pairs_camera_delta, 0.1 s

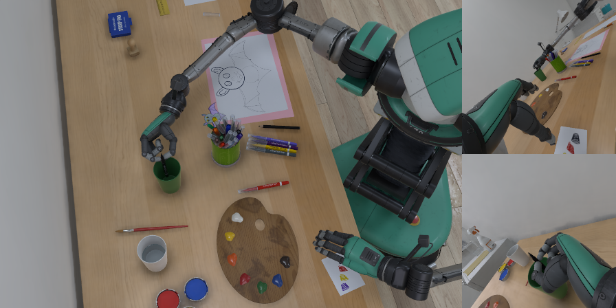R -181 22 1546, 29 94 -16, -95 27 -14, 0, tips 18 35 107, 20 54 108, 6 45 63, -10 43 56, -22 42 51. L 266 237 1445, -42 17 89, 73 65 21, 96, tips 15 12 123, 21 -106 124, 4 -106 125, -13 -107 122, -28 -104 102. Camera 1496, 0 -47 -88

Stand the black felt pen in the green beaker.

R: position x=+1 y=+5 z=+8 rotation rx=+0.0 ry=+0.3 rz=+0.4 thumb thumb_x=+1 thumb_y=+7 thumb_z=-3 index index_x=+1 index_y=-7 index_z=-4 middle middle_x=+0 middle_y=+0 middle_z=+0 ring ring_x=+0 ring_y=+0 ring_z=+0 little little_x=+0 little_y=+0 little_z=+0
